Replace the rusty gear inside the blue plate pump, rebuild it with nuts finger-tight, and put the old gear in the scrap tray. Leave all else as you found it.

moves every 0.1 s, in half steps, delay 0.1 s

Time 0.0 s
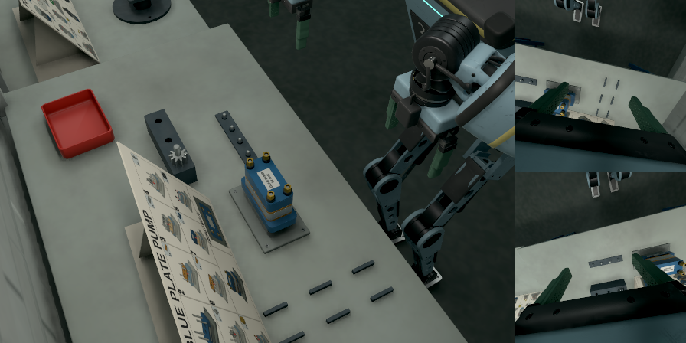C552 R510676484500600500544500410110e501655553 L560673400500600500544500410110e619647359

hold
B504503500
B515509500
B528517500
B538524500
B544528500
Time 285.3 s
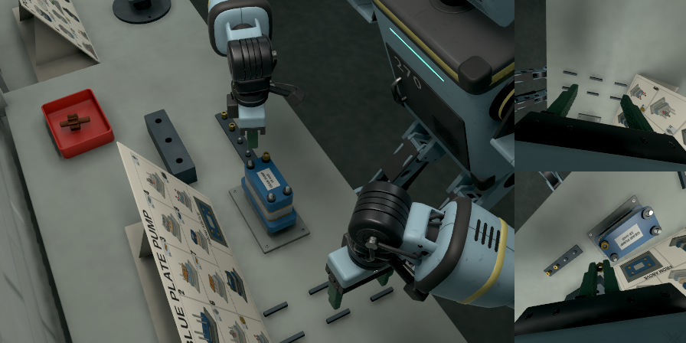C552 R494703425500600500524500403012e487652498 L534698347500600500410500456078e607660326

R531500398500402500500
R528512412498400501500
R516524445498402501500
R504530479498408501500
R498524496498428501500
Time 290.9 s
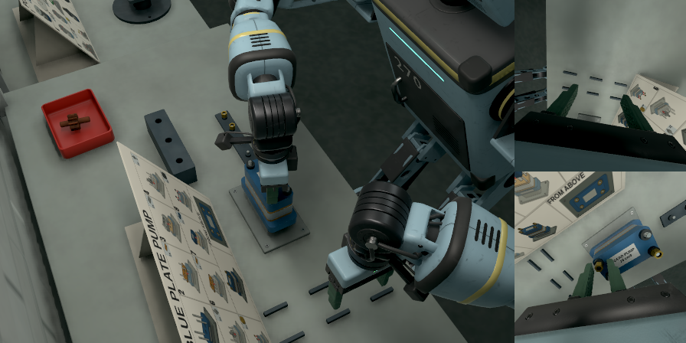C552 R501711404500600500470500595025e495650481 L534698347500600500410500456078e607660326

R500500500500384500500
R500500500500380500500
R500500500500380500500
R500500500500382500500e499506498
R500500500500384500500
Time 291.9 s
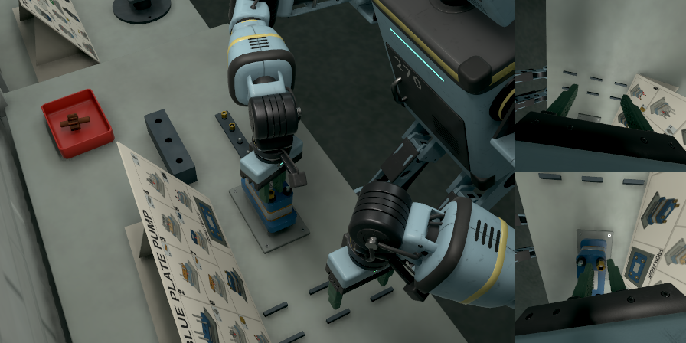C552 R501711404500600500442500418025e493656481 L534698347500600500410500456078e607660326

R502500499500388500500
R502500499500388500500
R500498500500386500500e500500500
R500498500500388500500
R500500500500388500500
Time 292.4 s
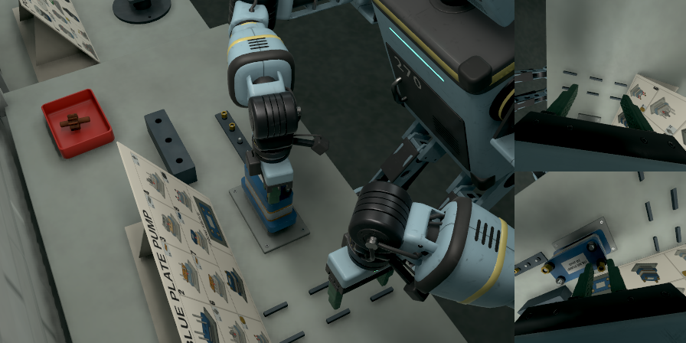C552 R501711404500600500544500410025e493657481 L534698347500600500410500456078e607660326

R500502500502396499500
R500500500500410500475
R502498499500440500500
R500500500500474500500
R500500500
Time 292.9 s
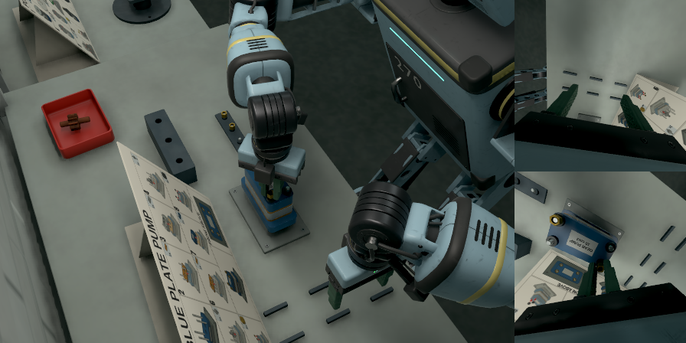C552 R501711404500600500594500465013e493658481 L534698347500600500410500456078e607660326

hold
hold
R500500500500548500500
R500500500500596500500
R500500500500610500500
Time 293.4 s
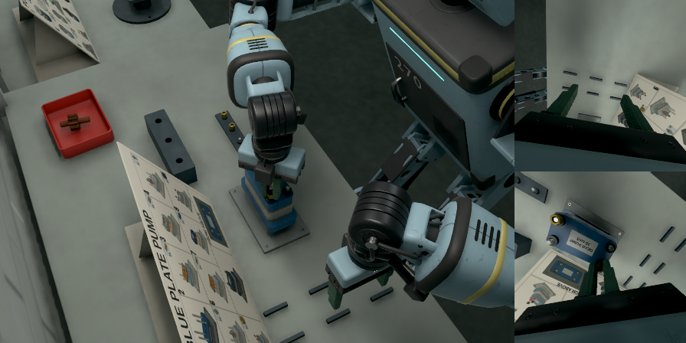C552 R501711404500600500584500445012e493658481 L534698347500600500410500456078e607660326

R498500501500612500500e501490497
R498500501500614500500
R499500503500612500500
R497500503502612499500
R498500505502612499500
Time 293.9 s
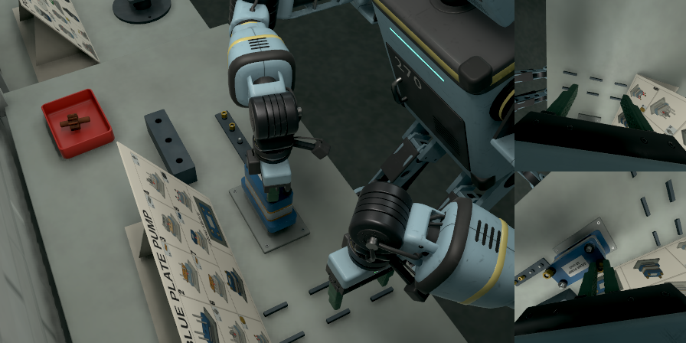C552 R501711403500600499493499400012e494656480 L534698347500600500410500456078e607660326

R498500505500612500500
R498500505500612500500e501484502
R499500507502614499500
R499500507503614501500
R499500509503612501500
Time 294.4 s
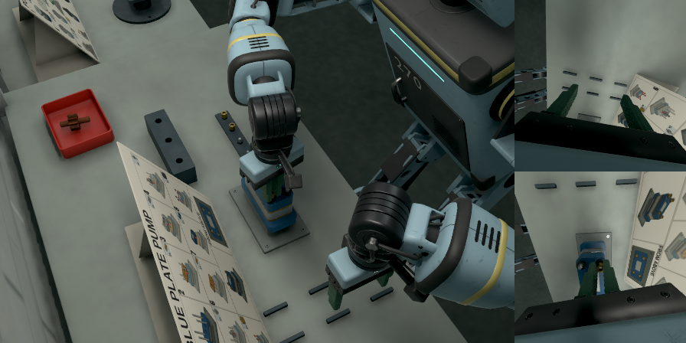C552 R501711403500600499409500458012e494654481 L534698346500600500410500456078e607660326

R499500509502616499500
R501500508502618499500
R501500508504618498500
R501500508504618498500
R503500507502620499500e504480500
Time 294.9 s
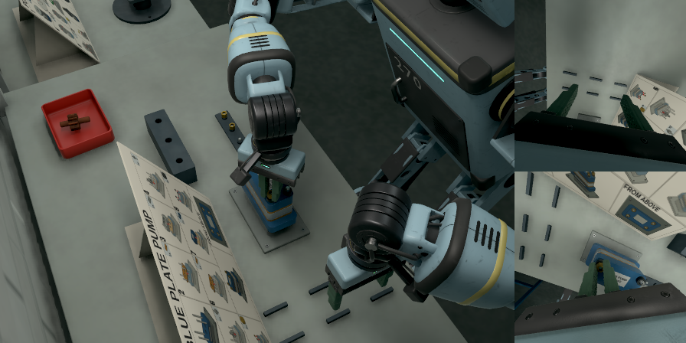C552 R500711403500600499422500562012e494651481 L534698347500600500410500456078e607660326

R503500507502618499500
R503500507501618497500
R503500507501618497500
R504500505502618499500
R504500505502612499500
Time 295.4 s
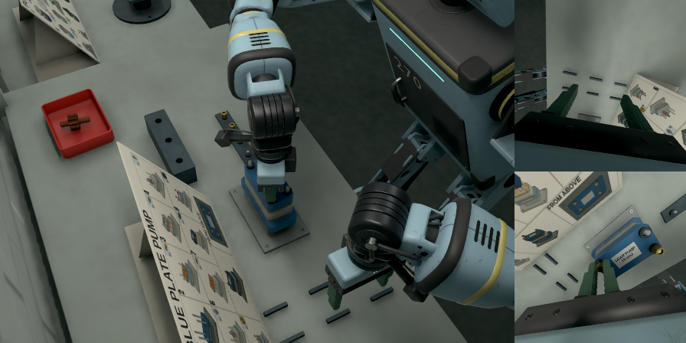C552 R501711404499600499522501598012e495647481 L534698347500600500410500456078e607660326

R504500505501596497500
R503500503501568497515
R503500503502532499513
hold
hold
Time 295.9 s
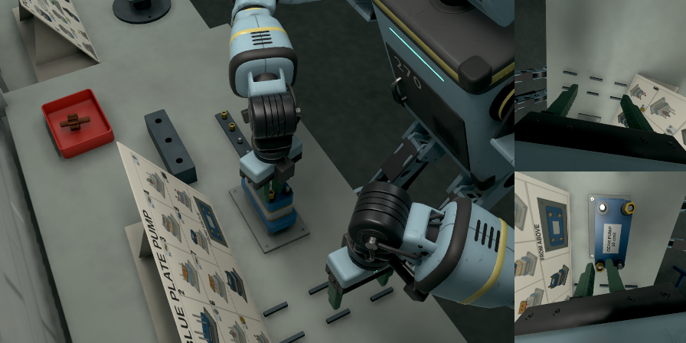C552 R501711404500600500576500565025e496645480 L534698347500600500410500456078e607660326

hold
hold
R500500500500450500500
R500500500500400500500
R500500500500382500500
